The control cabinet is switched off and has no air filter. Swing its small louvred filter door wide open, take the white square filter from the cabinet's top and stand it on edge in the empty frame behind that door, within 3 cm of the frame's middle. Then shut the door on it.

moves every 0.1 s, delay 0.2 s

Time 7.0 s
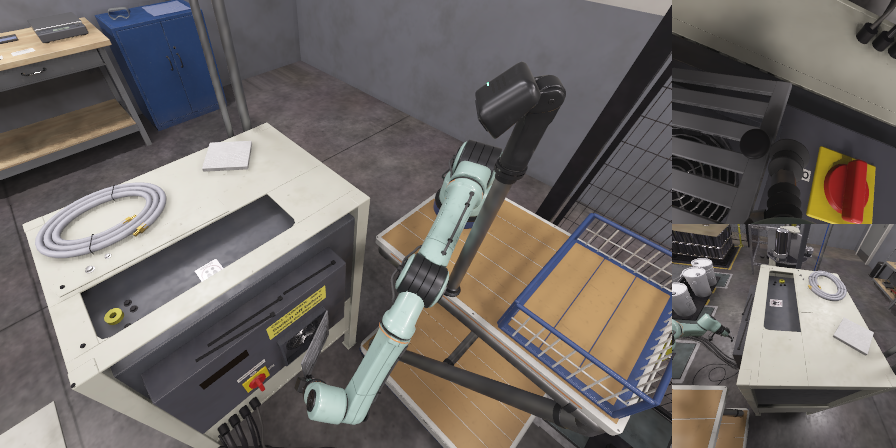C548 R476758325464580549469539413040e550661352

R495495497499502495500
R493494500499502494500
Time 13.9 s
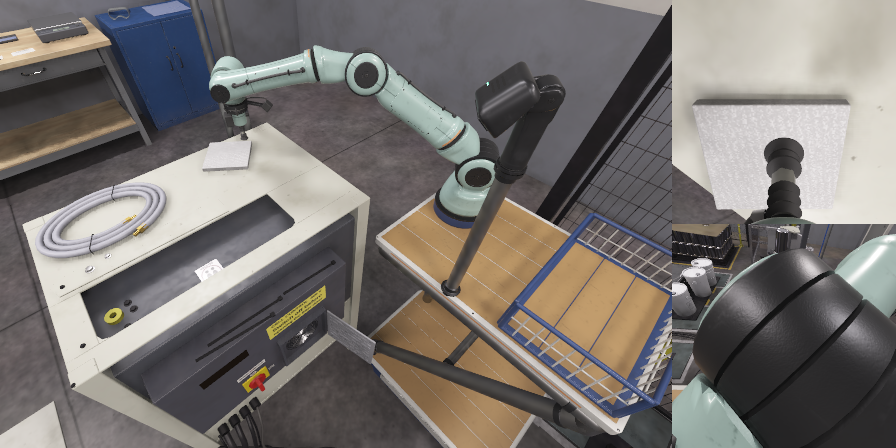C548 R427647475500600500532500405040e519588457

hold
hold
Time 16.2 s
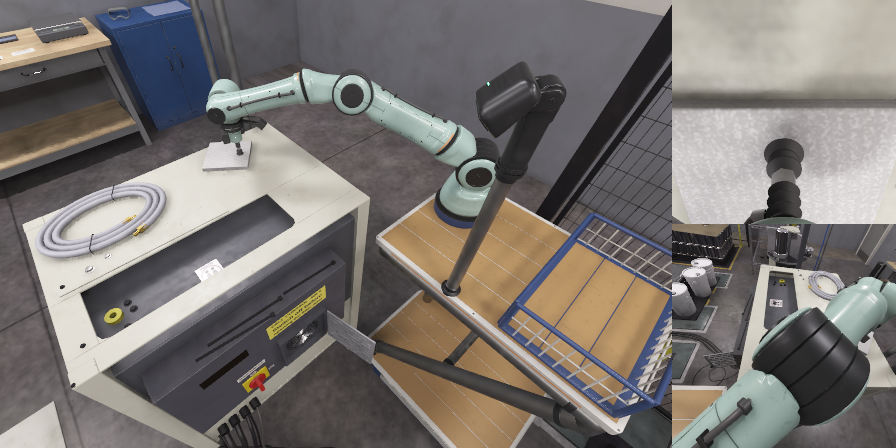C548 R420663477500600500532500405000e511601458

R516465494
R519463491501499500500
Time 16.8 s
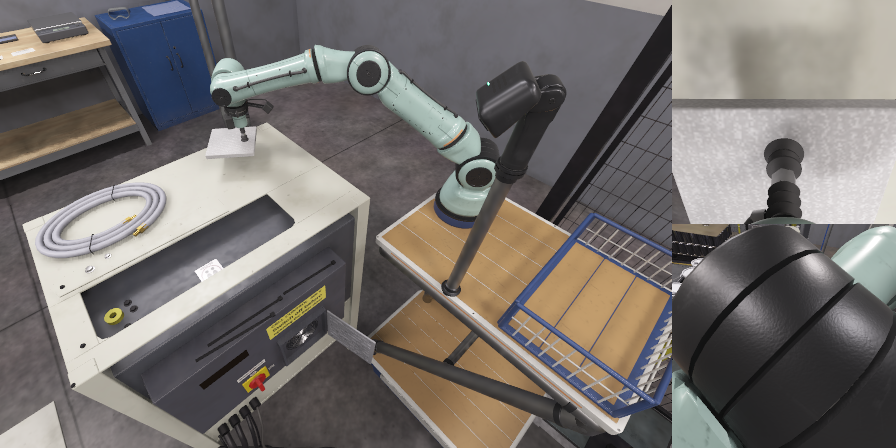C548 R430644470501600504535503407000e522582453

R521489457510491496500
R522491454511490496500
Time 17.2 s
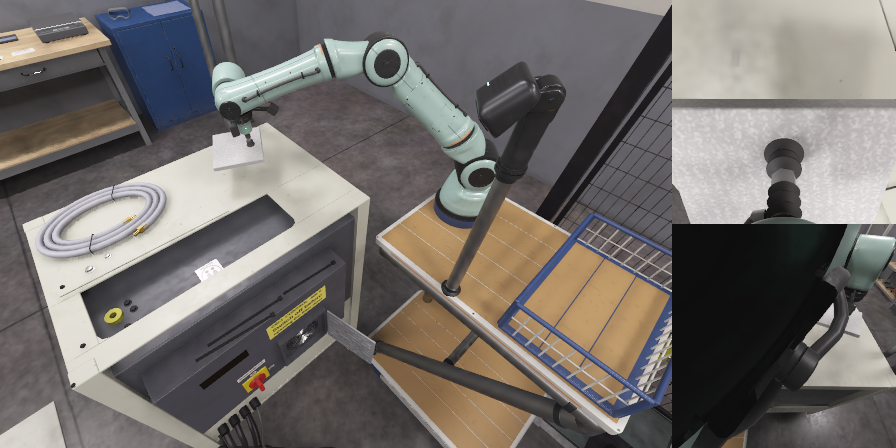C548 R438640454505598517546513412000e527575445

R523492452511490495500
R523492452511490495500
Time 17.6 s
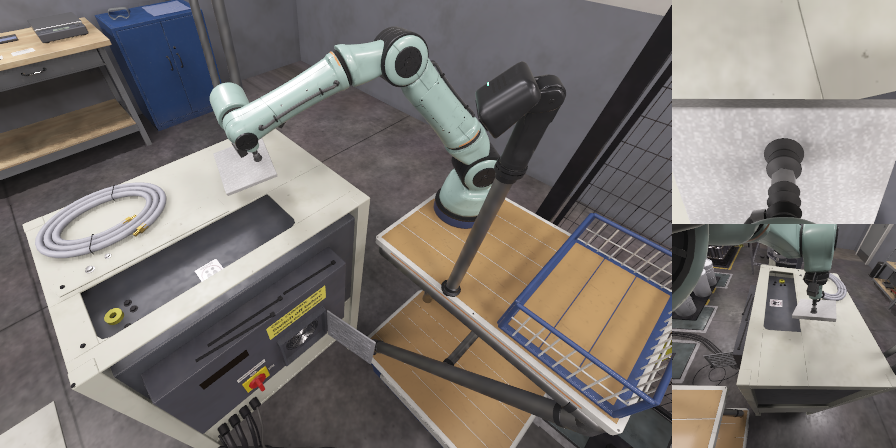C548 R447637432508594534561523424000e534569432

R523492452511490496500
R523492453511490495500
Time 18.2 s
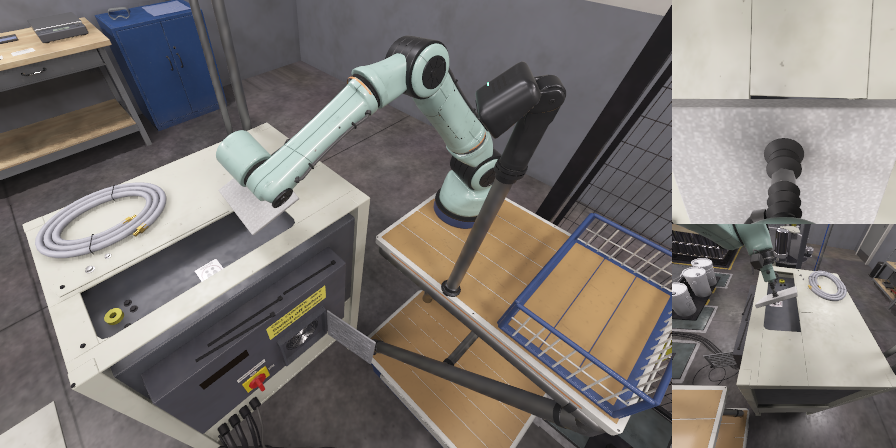C548 R462632397504579561582532452000e541568412

R522495452512489495500
R521499453512488495500
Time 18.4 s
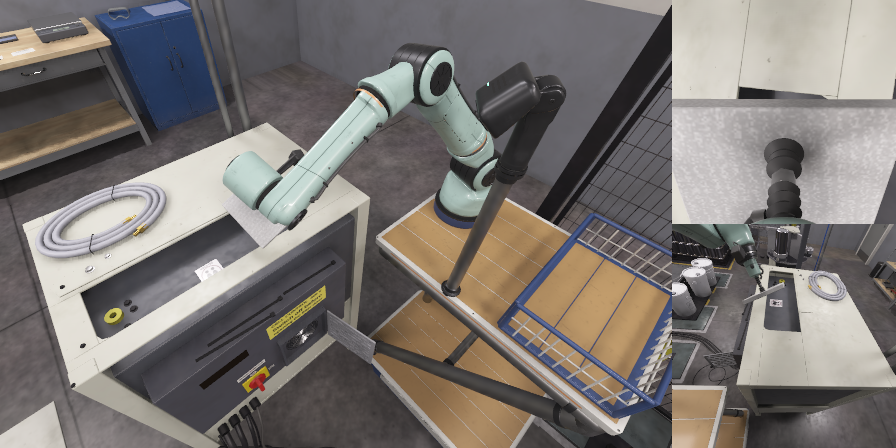C548 R466631389503575566585533459000e541568409

R521505456513488495500
R520510459513488495500
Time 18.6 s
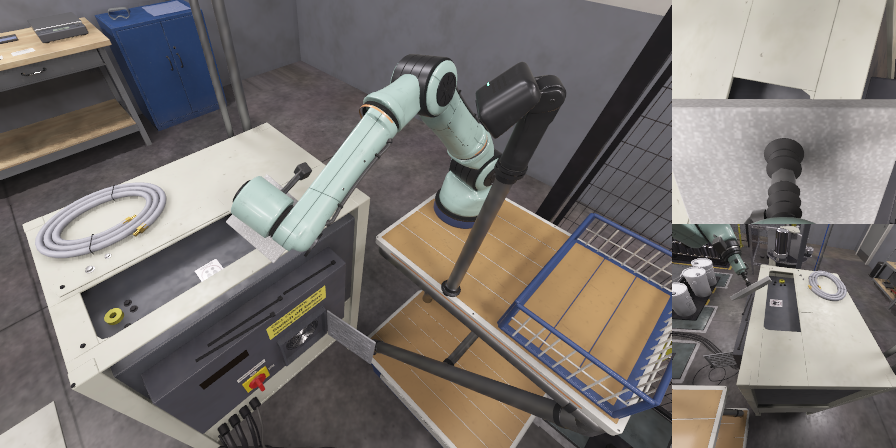C548 R472630375498567574591532473000e542572399

R517516462513488495500
R515521465513488495500e509521463
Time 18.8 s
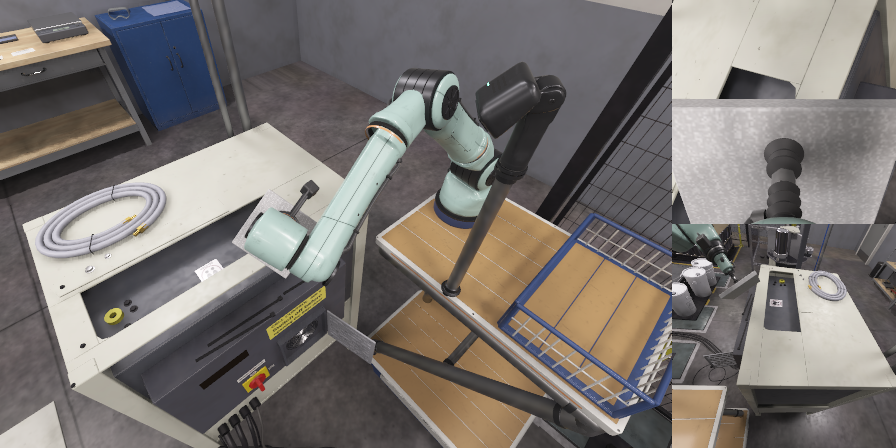C548 R476632366493559580594531485000e543576392

R513527470512488495500e515522459
R511532473512487496500e516524461
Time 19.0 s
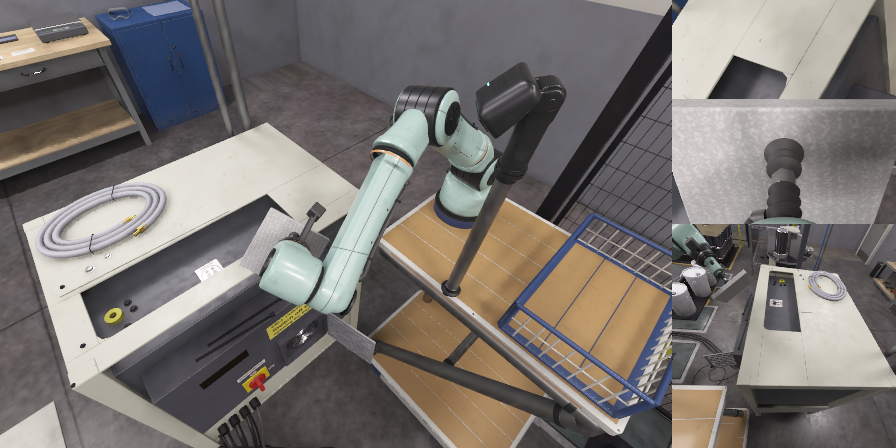C548 R478636360490553584596528494000e543578389

R508538478513487496500e511528465
R507542481513488495500e504531471
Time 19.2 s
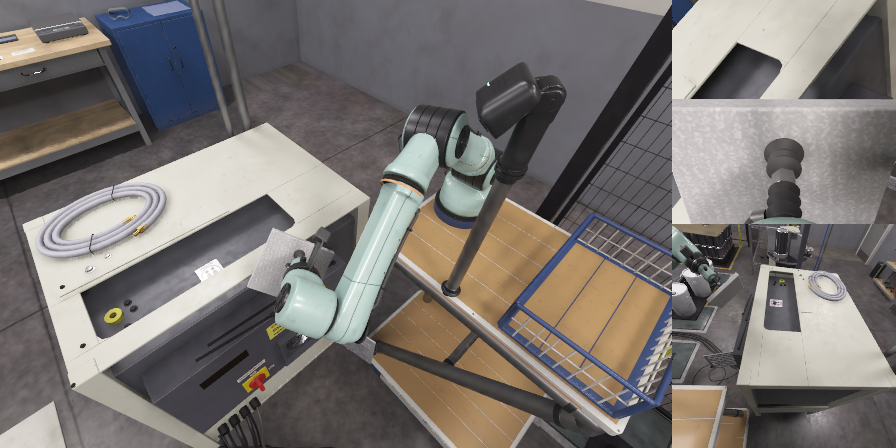C548 R481643353483546587597525506000e546583379

R504547485512488495500
R502550489511488495500
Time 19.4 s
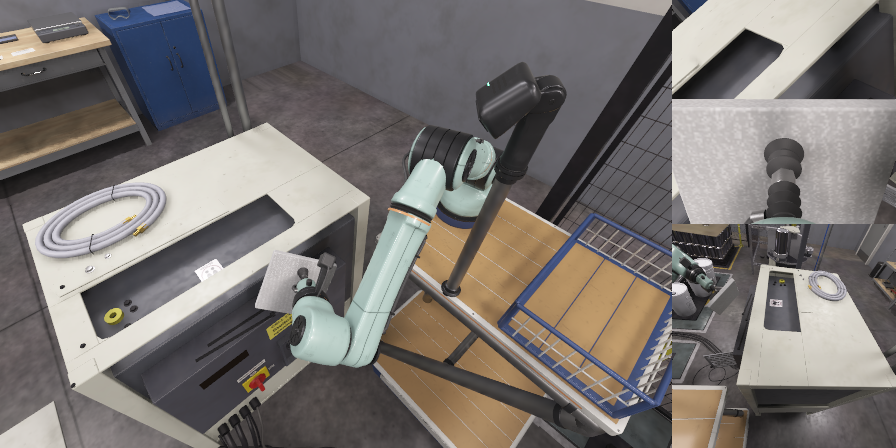C548 R482654347475535590596518520000e549593368

R501551492511489496500
R501551493511489496500
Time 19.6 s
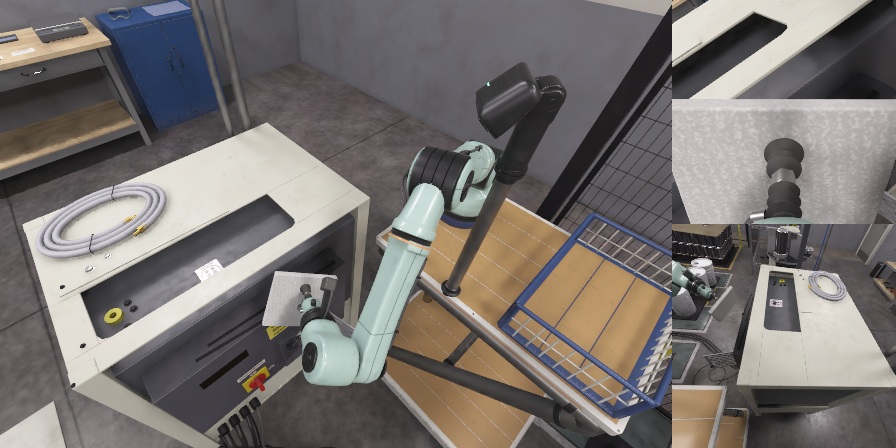C548 R483666344468528590595512530000e548601364

R501551493511489496500
R501551493510490496500
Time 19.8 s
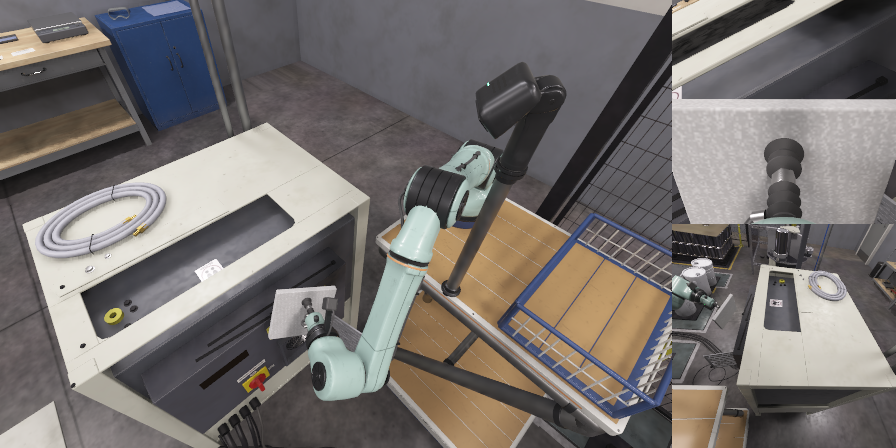C548 R483675343463523590593508537000e547605362

R501551494510490496500
R500551496510490496500
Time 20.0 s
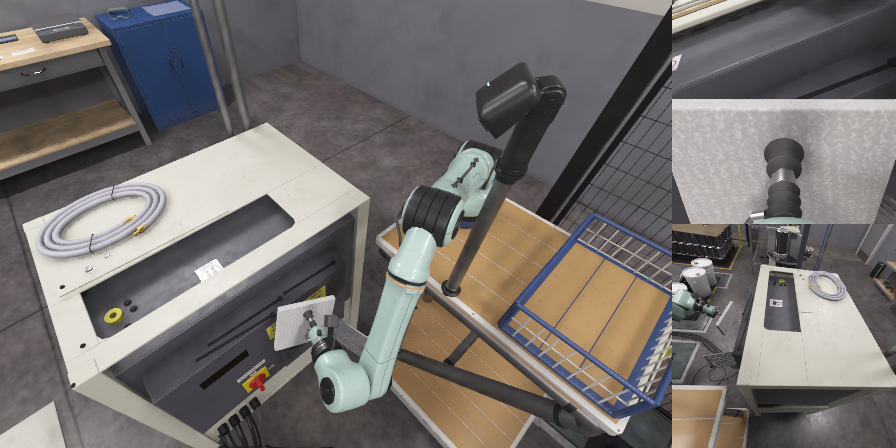C548 R483686341456517588590501544000e547614358

R500551499509490496500
R501551502508491497500
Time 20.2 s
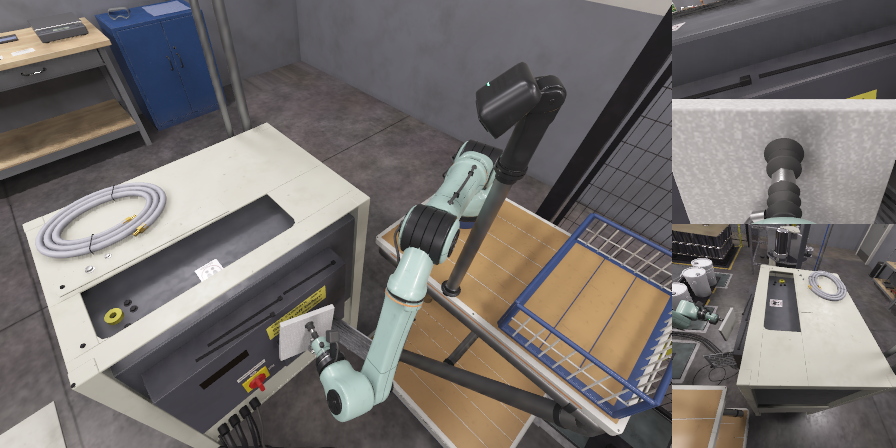C548 R483701340449510585585493552000e547629354

R502551505507493497500
R502551507506494497500
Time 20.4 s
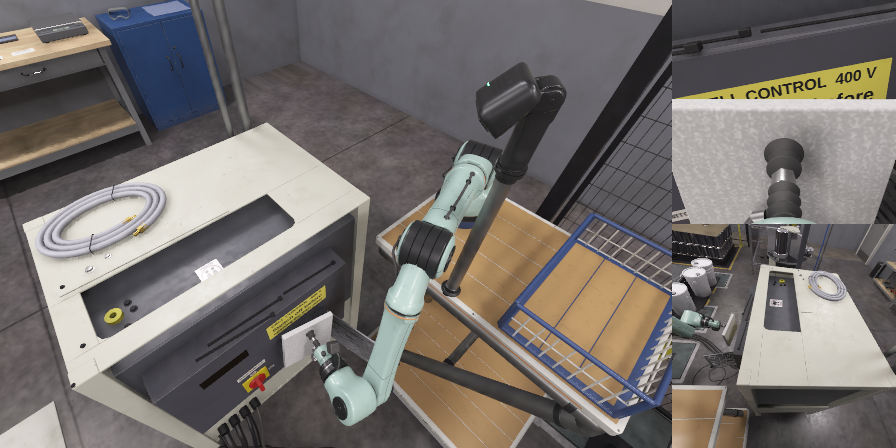C548 R483710340444507583582488556000e547634353

R502546508505494498500
R502540508504495498500
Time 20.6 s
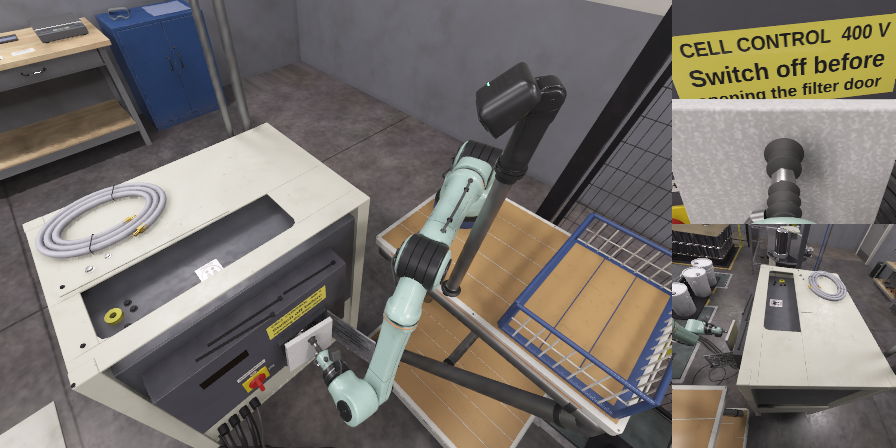C548 R483724341440504580578482560000e547649352

R501531507503497499500
R501520505502498499500
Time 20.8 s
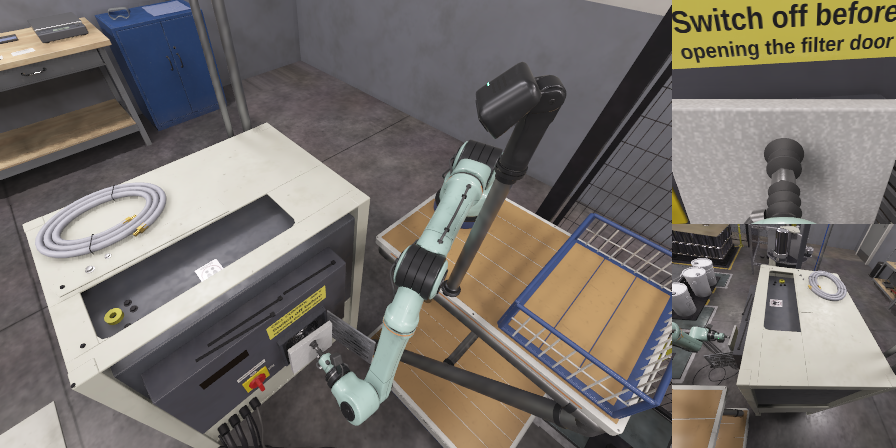C548 R483732343437502578576480562000e548653352

R501509502501498499500
R501502501
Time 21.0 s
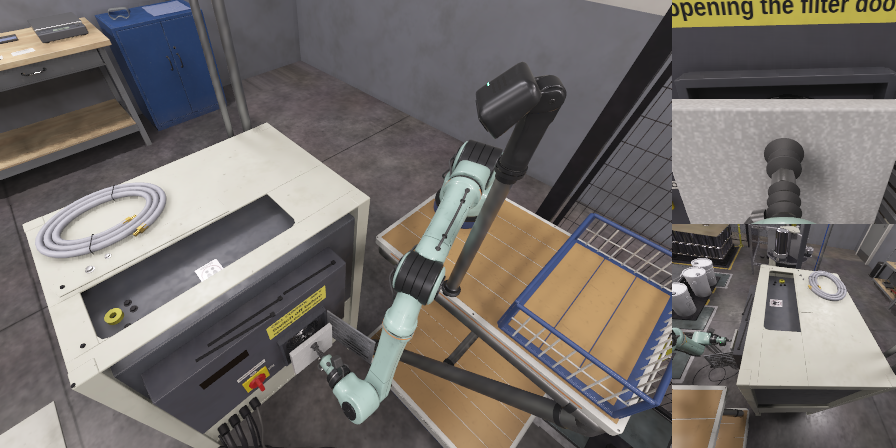C548 R483739344435501576574477563000e548661353

hold
hold
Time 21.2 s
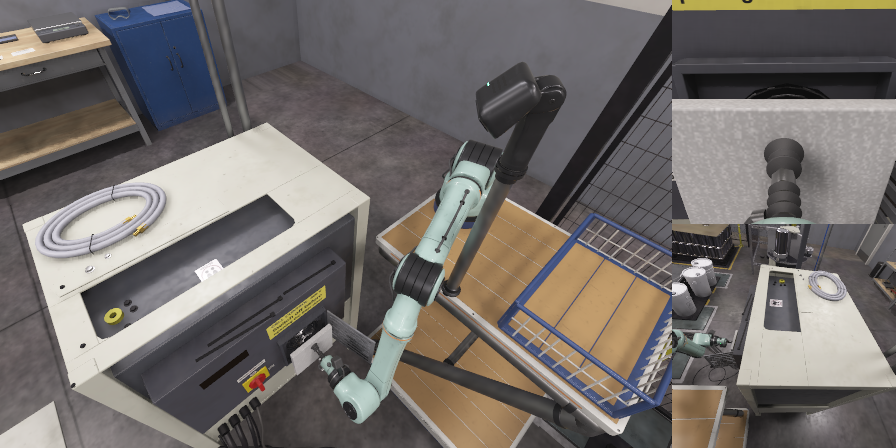C548 R483740344435501576574477564000e548662353

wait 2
R500499502
hold
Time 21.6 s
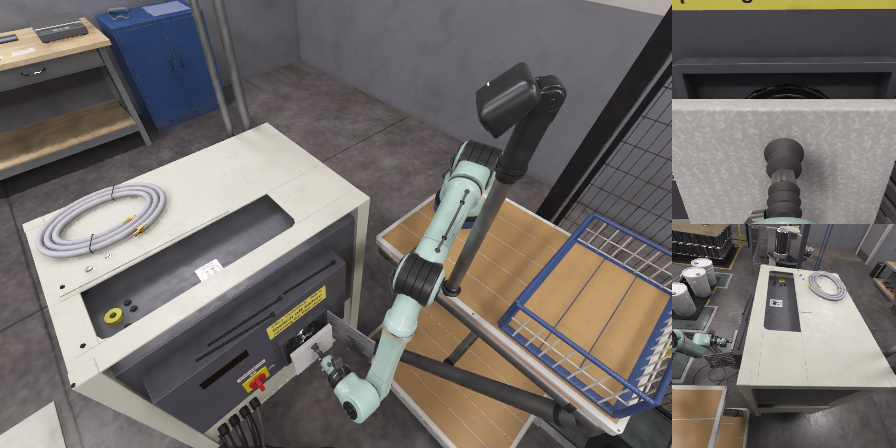C548 R483740344435501576574477564000e548662353

hold
hold
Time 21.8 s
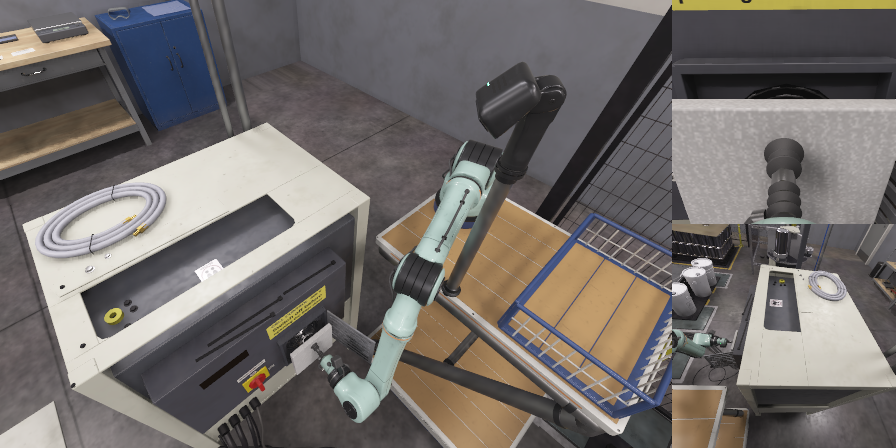C548 R483740344435501576574477564000e548662353

R496499508500500501500
R491500514501500501500
R490500514
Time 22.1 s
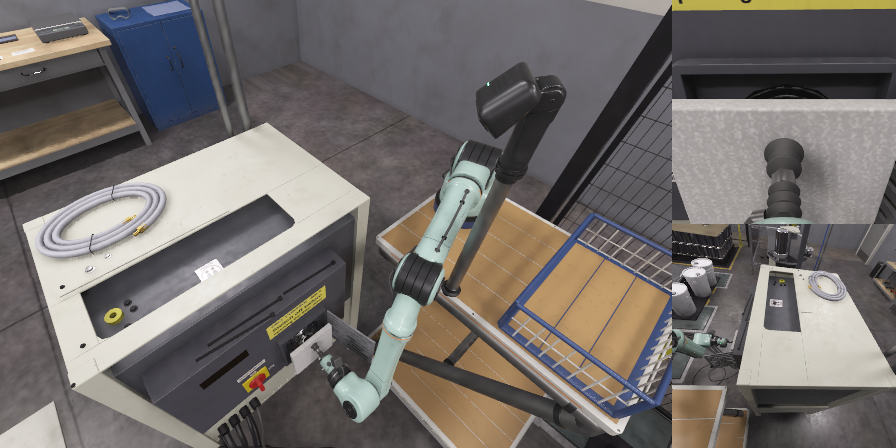C548 R483740345435501576574477564000e547661353

R492499512
R492499512
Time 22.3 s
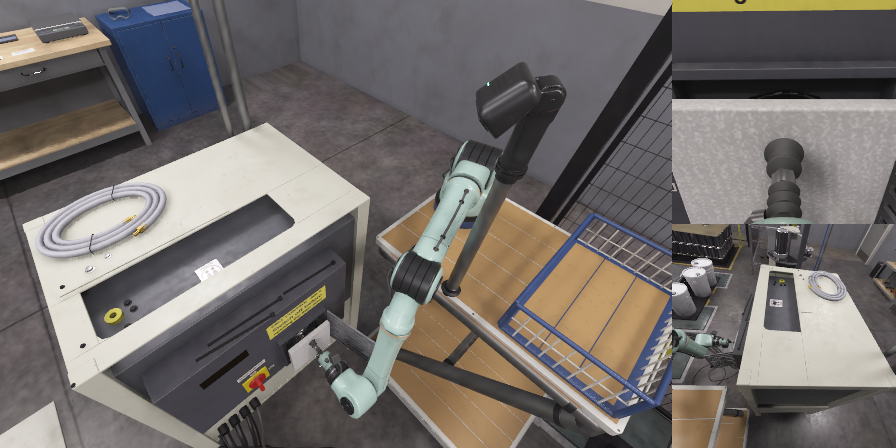C548 R481740348435500576574477563000e546661354

R492500511
R493500509
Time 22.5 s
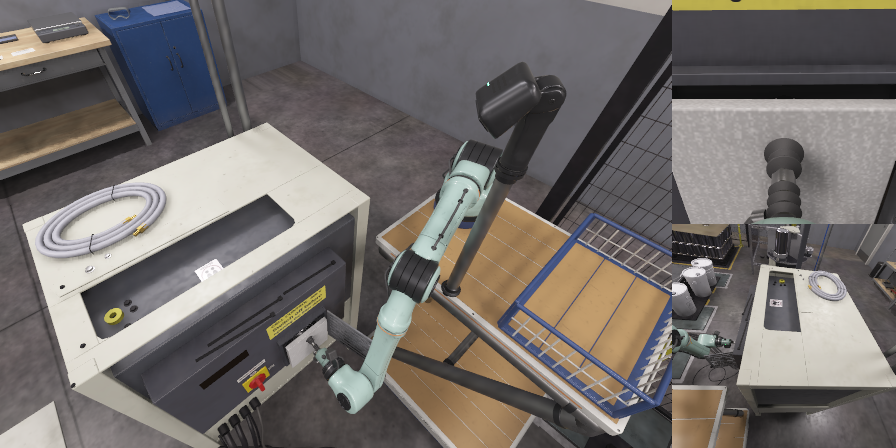C548 R479740350435500576574477564000e545661354

R495500507
R497502505
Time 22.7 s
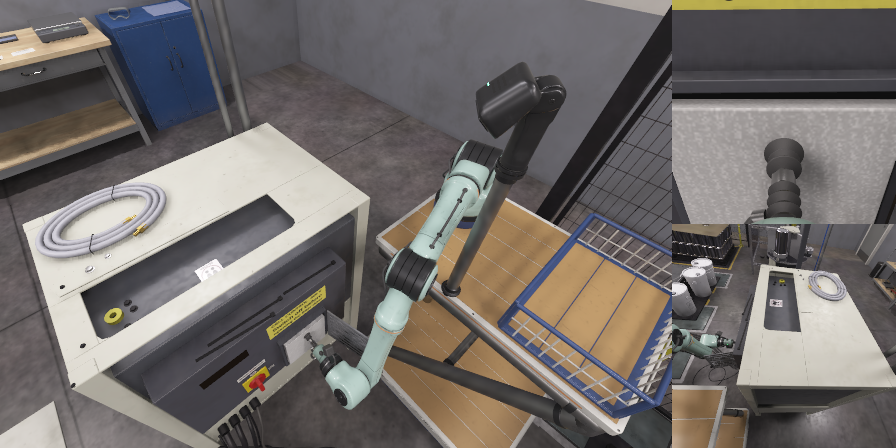C548 R477740353435500576574477563000e543660356

R499503502
R500502502
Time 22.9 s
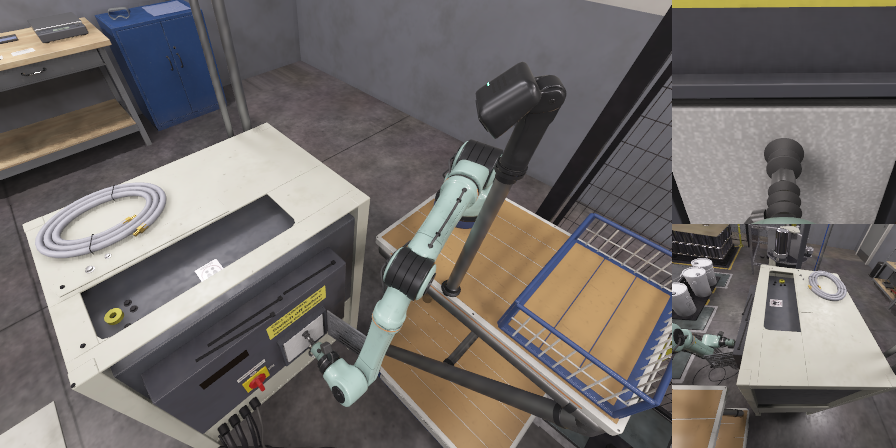C548 R476740354435500576574477564000e543661356

hold
hold
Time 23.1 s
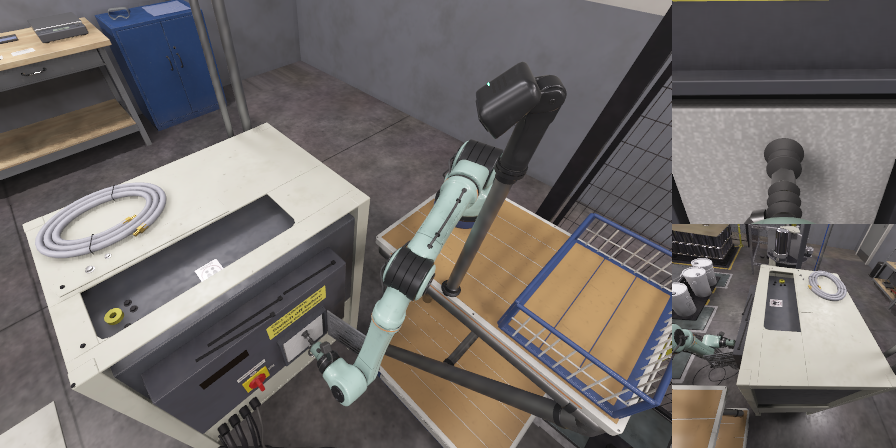C548 R475741354435500576574477564000e543661356

R500500502500500500530
hold
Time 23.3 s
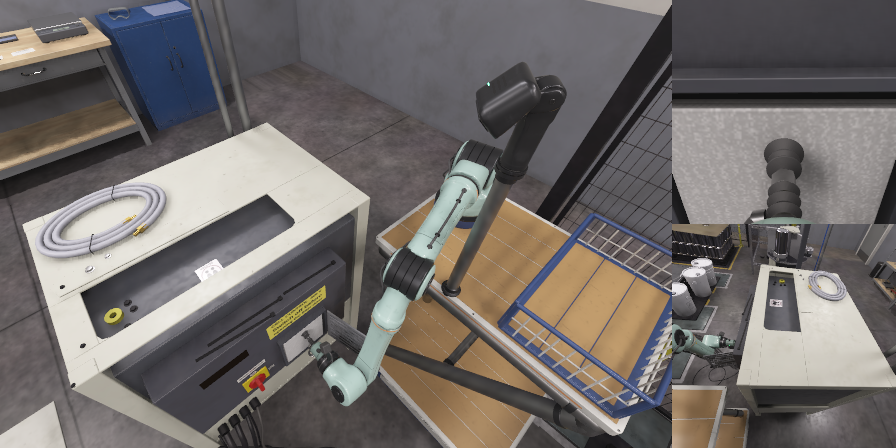C548 R476741354435500576574477564000e543661356

hold
hold
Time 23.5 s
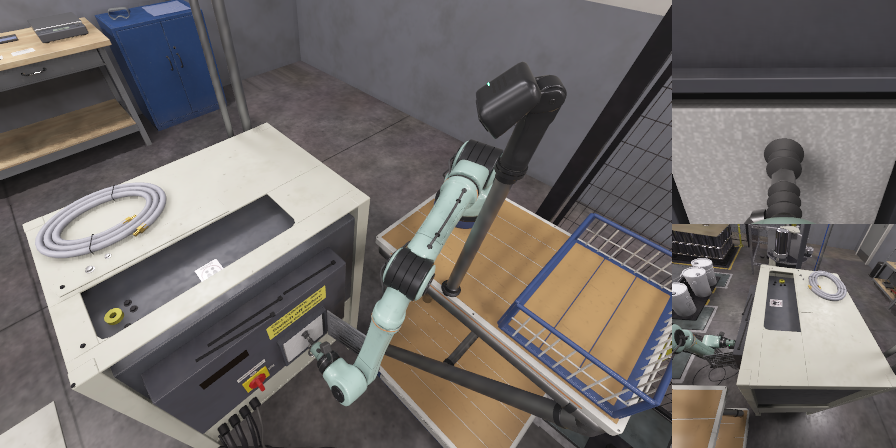C548 R476741354434500576573476564040e543661356

hold
R501499500
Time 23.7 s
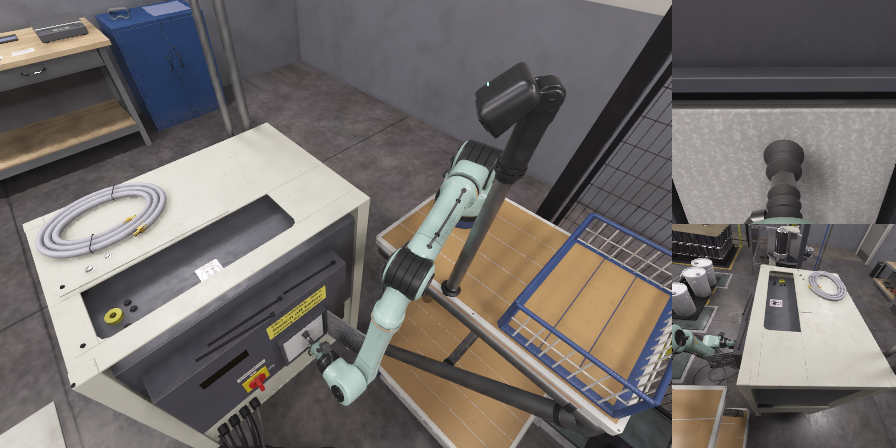C548 R475741355435500576574477564040e543661356

hold
R502499499
R505499496
R509499491
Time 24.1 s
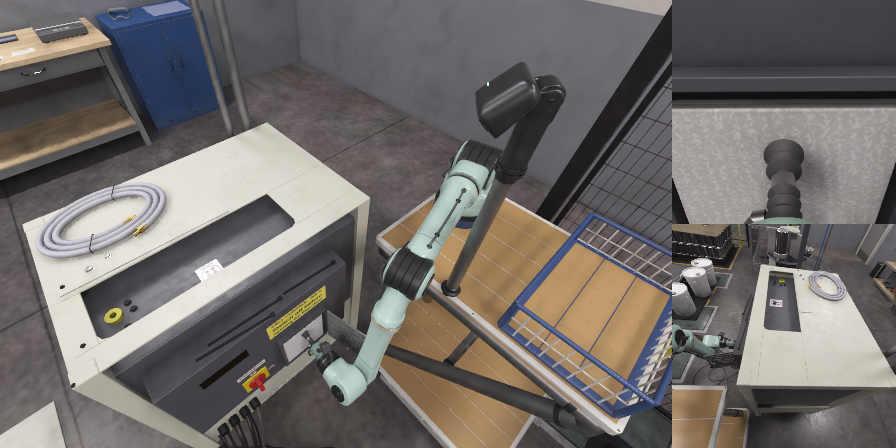C548 R476741354435500576574477564040e543661356

R510498490499500500500
R509496492497500498500
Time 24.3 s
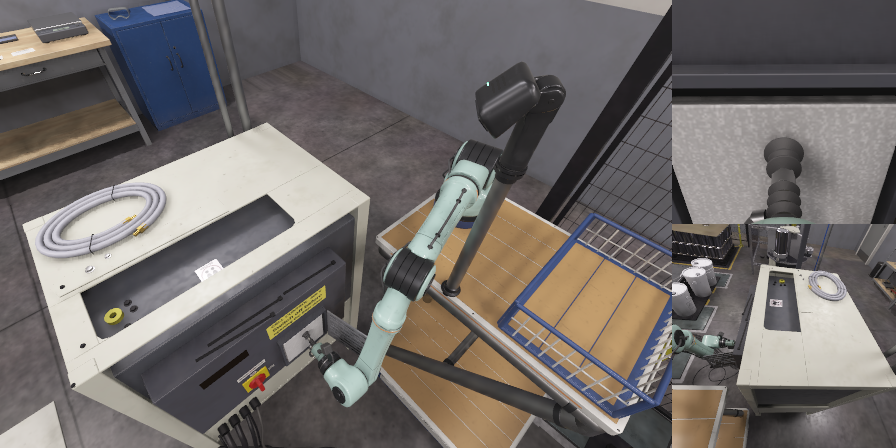C548 R477741353435500576574476564040e544662355

R509493494495499496500
R509489495493499493500
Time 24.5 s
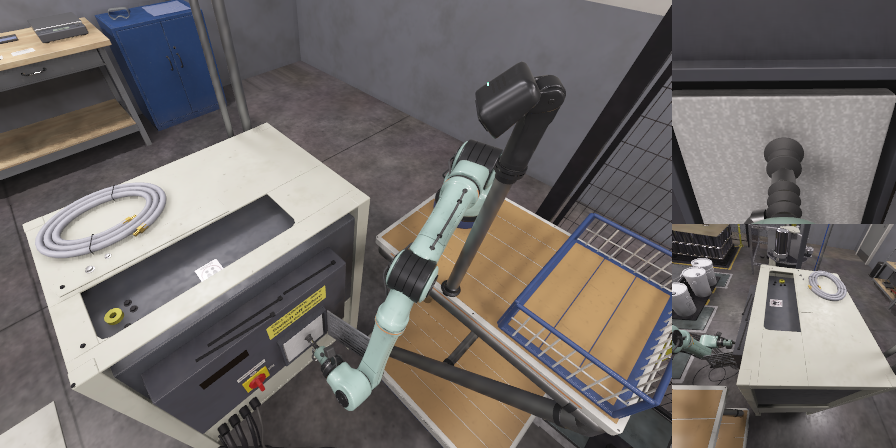C548 R479741351435501576573477564040e545661355

R510486495491499491500
R512484495489498489500e492455505
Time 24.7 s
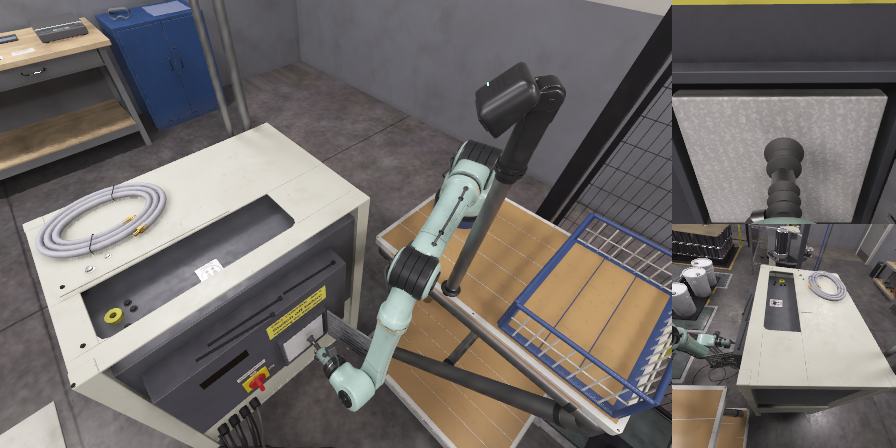C548 R481739349434510574571477566040e545653354

R513483494487498488500
R513482494487498487500
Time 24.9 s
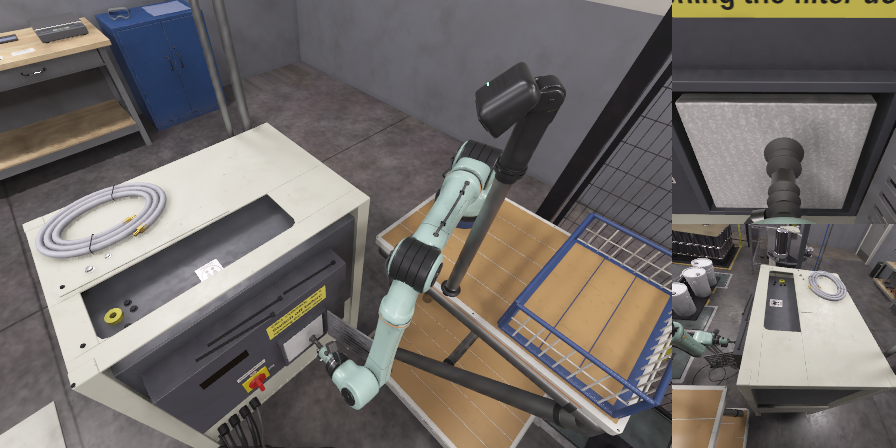C548 R483736349434518573569476568040e544649354

R514482494487498487500
R514482494487498487500
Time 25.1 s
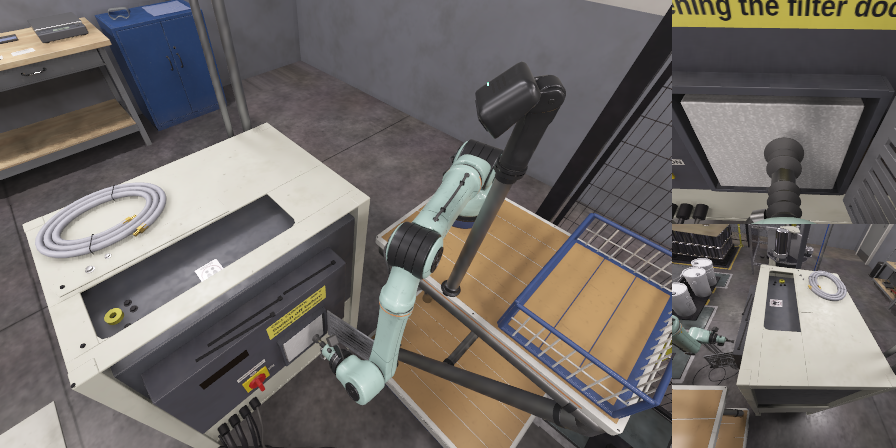C548 R485733347435531569566477572040e542638356

R513482494487498487500
R513482494488498487500
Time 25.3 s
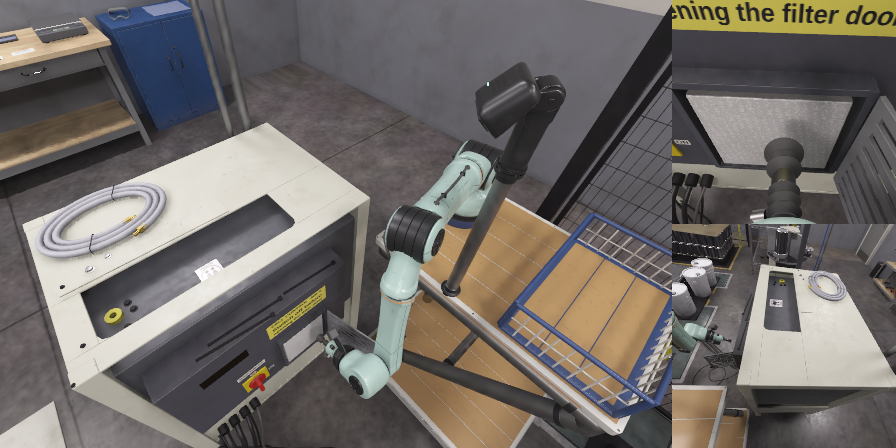C548 R489728345438548563561479576040e540623360

R516484497488498487500
R519486501488497487500
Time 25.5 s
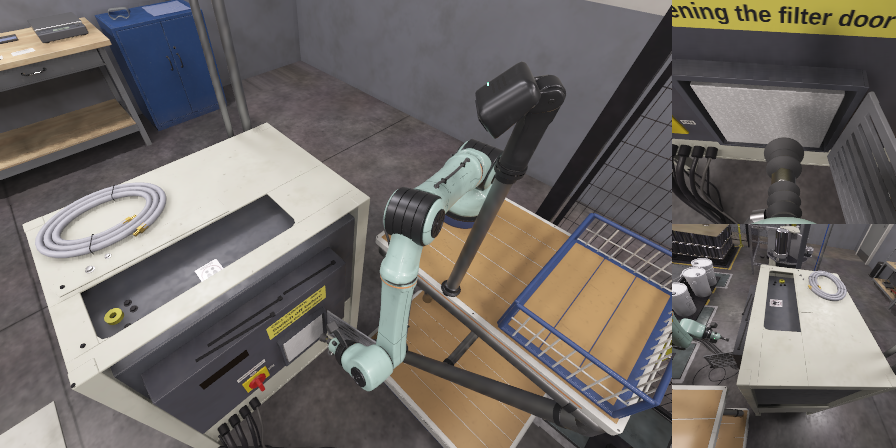C548 R491725344441557558558480579040e540618362

R524489506488496487500
R529492513488496486500
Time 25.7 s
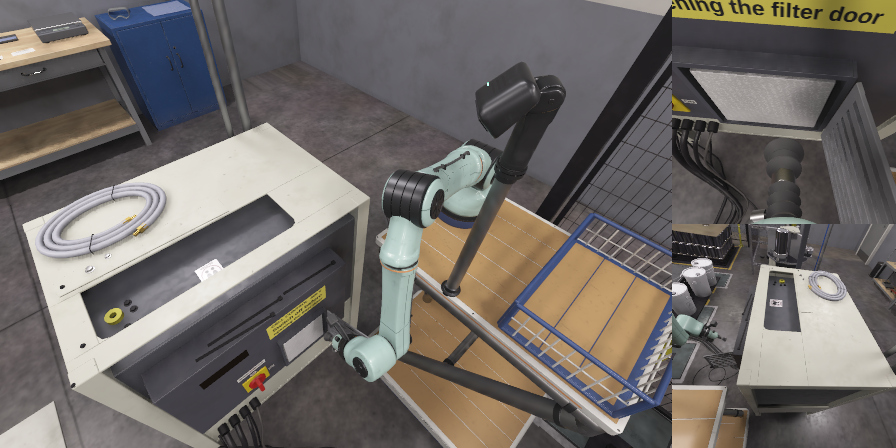C548 R496721344448570549554482583040e538606369

R532494517489495486500
R533496519490495487500
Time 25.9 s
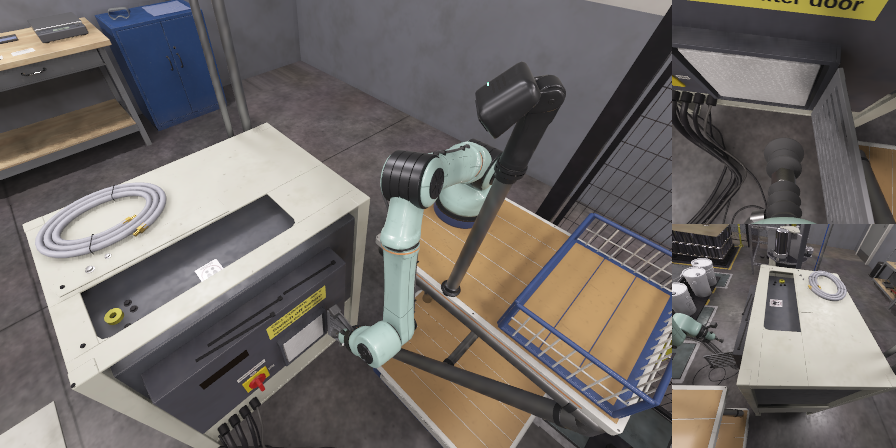C548 R502719346454579540549485586040e537599375

R530499518491496489500
R524503514493496491500
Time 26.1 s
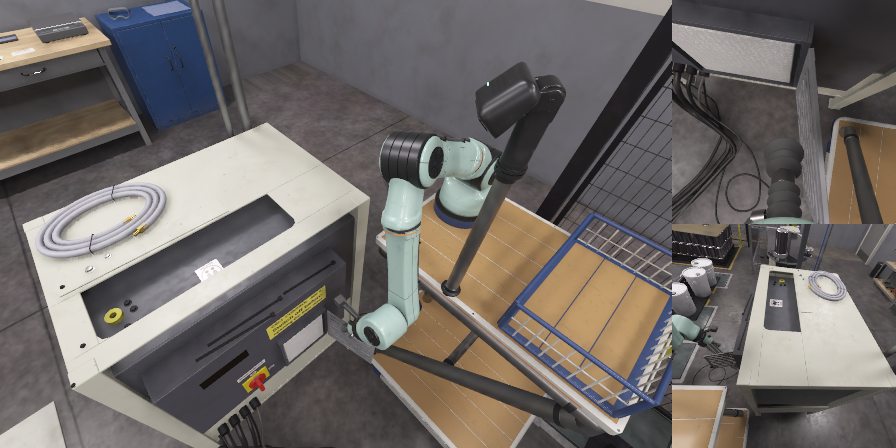C548 R510719351460586532544487589040e537592380

R518509511495497493500
R513516508497497495500
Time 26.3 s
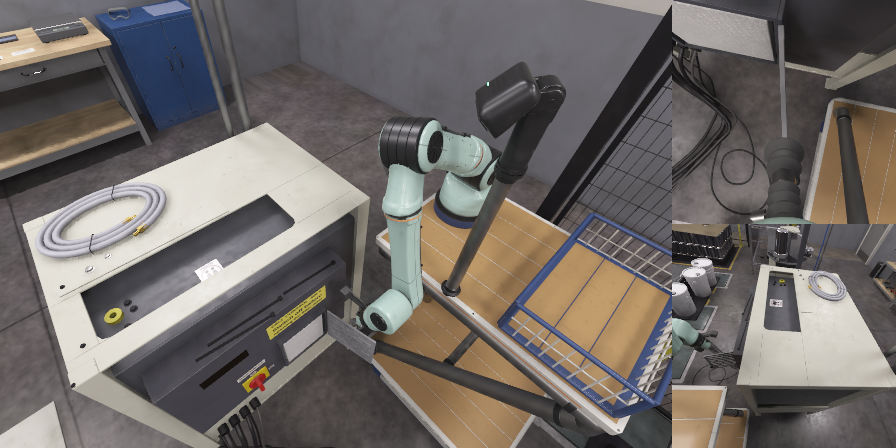C548 R514719353464590527541489591040e536590383

R508523505498497498500
R504528503499498499500
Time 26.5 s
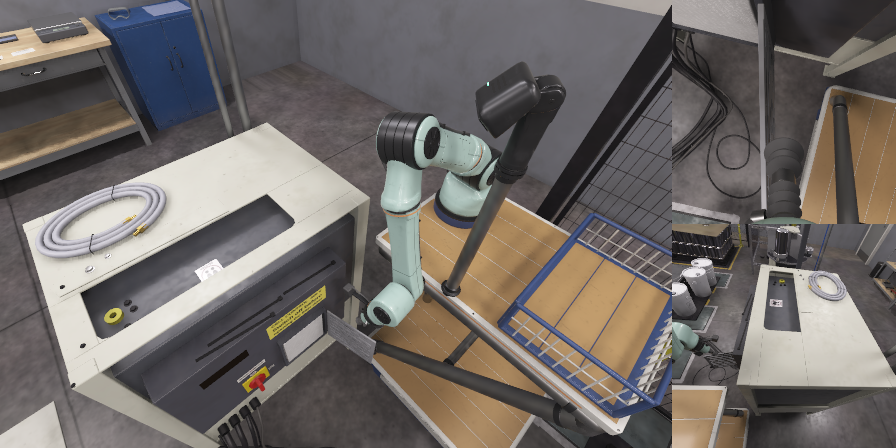C548 R518723355469592522537490592040e534590385

R502526500500499500500
R499518496500499501500
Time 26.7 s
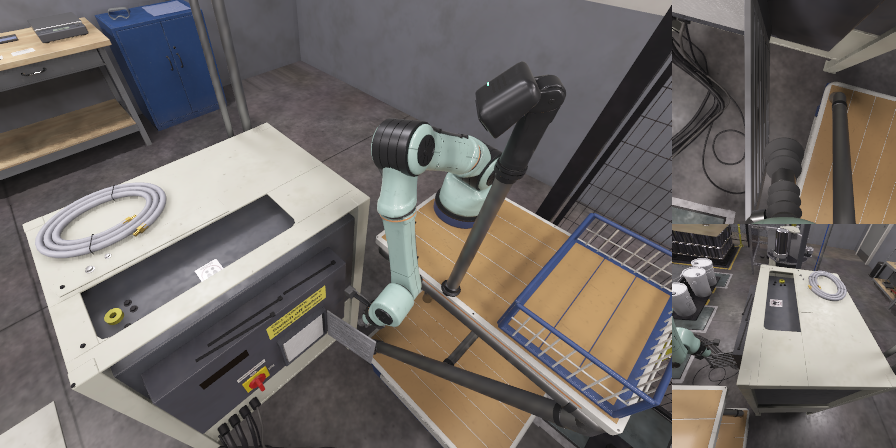C548 R519729356469593521536491593040e532595383

R496510490501499502500
R491504483502500503500
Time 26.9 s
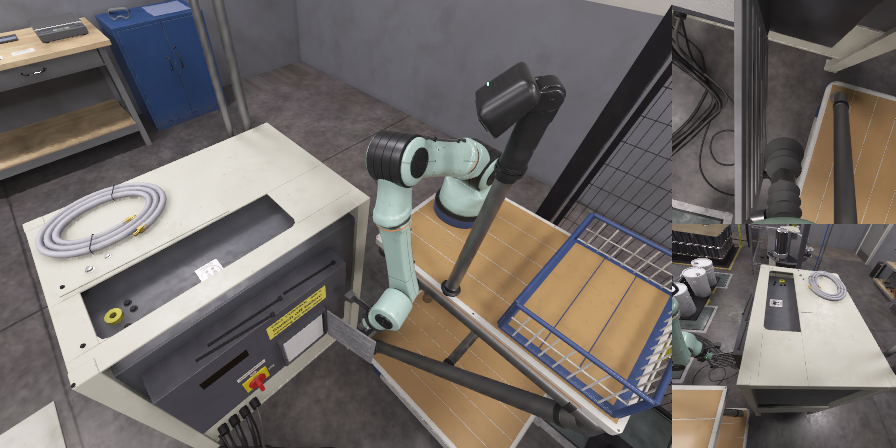C548 R519733356469592521535491593040e531598382

R487501479503501505500
R485500479504503507500
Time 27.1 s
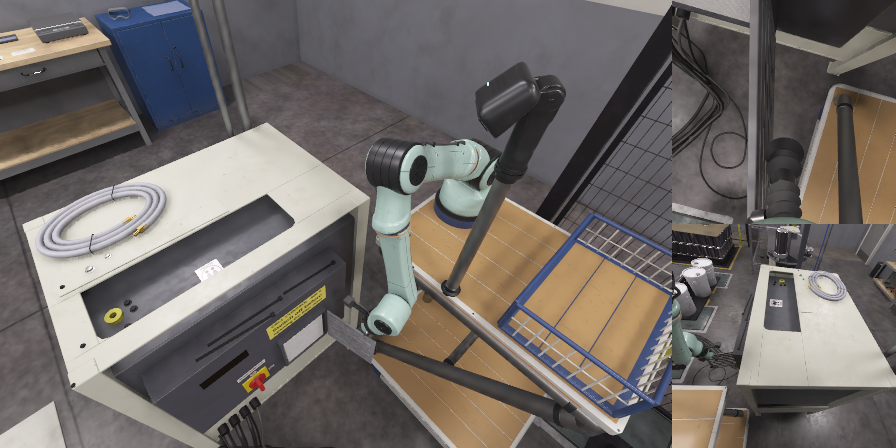C548 R517735352466591523535490593040e531602379

R483500479506504509500
R479500479509505512500
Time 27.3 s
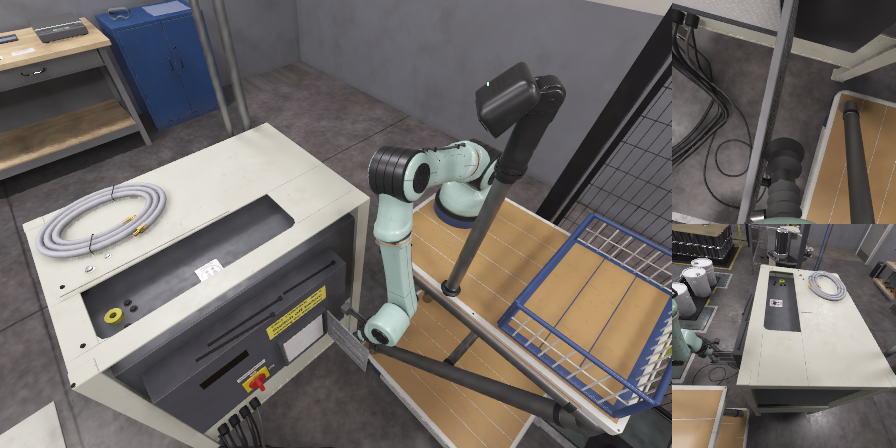C548 R514735348463590525537489592040e532603377

R477500482510505514500
R476500485510505514500
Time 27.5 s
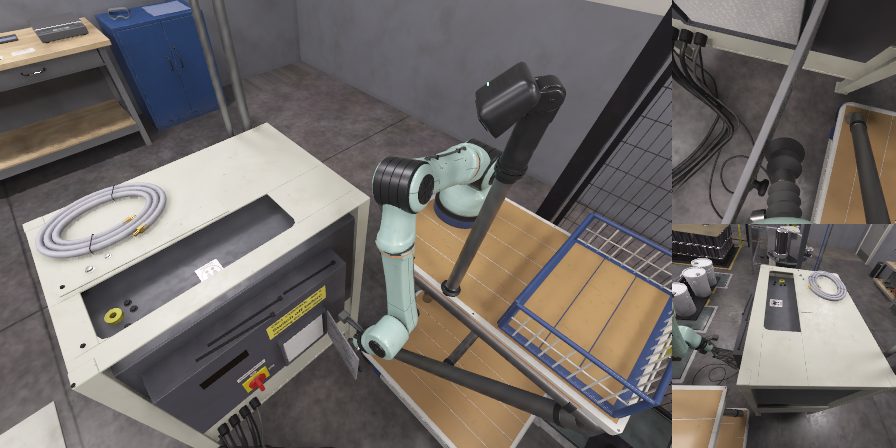C548 R508736342456583534542486589040e535609370

R474500488511504514500
R473500492512504514500
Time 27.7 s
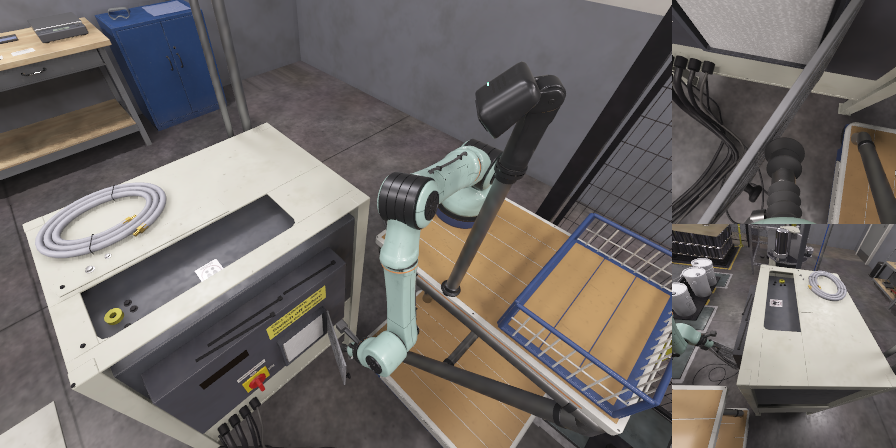C548 R504736340451578540546485587040e536612367

R473500496512504514500
R473501499511504514500
